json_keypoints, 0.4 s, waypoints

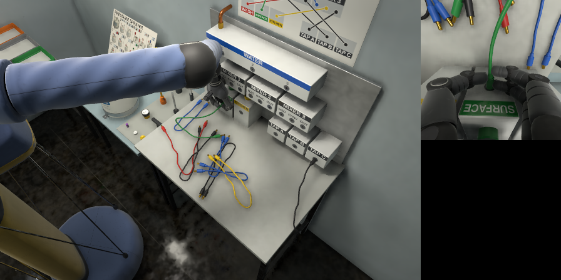R 901 -188 881, 17 1 -98, -8 100 0, 6, tips 0 -17 158, 15 9 161, -15 14 160. Base. Camera 254 -969 1961, 35 49 -80, 76 -64 -6
{"arm": {"points": [880.0, -189.5, 998.8, 902.0, -200.8, 880.6, 899.9, -174.7, 880.7], "thumb": [0.0, -17.0, 158.2], "index": [15.2, 9.3, 160.6], "middle": [-15.2, 14.2, 160.4]}, "base": [0.0, 0.0, 0.000]}

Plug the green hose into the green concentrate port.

{"arm": {"points": [877.7, -190.1, 998.8, 898.6, -198.5, 880.5, 897.2, -178.5, 880.5], "thumb": [0.0, -8.2, 153.7], "index": [15.2, 1.7, 156.2], "middle": [-15.2, 7.8, 157.3]}, "base": [-0.7, 0.6, 0.000]}
